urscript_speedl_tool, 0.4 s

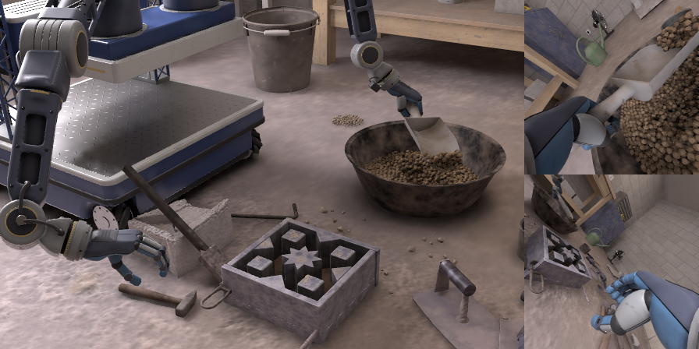R -217 632 898, 47 88 4, 88 -47 7, 40, tips 12 13 104, 18 66 105, 3 66 105, -10 67 102. L 365 682 1611, 5 99 -10, -100 6 7, 0, tips 14 -45 99, 15 -50 103, 5 -29 63, -8 -27 57. Camera 830, -2 45 89, 100 4 0

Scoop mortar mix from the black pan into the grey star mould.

speedl(in_tool([0.000, 0.000, 0.000, 0.00, 0.00, 0.00]), a=5) # right
rq_move(129) # right
set_thumb([0.000, 0.000, 0.000]) # right
set_index([0.000, 0.000, 0.000]) # right
set_middle([0.000, 0.000, 0.000]) # right
set_ring([0.000, 0.000, 0.000]) # right
speedl(in_tool([0.008, -0.008, -0.161, -0.14, -0.71, 0.03]), a=5) # left
rq_move(255) # left
set_thumb([-0.007, 0.060, 0.026]) # left
set_index([-0.007, -0.061, 0.026]) # left
set_middle([0.000, 0.000, 0.000]) # left
set_ring([0.000, 0.000, 0.000]) # left
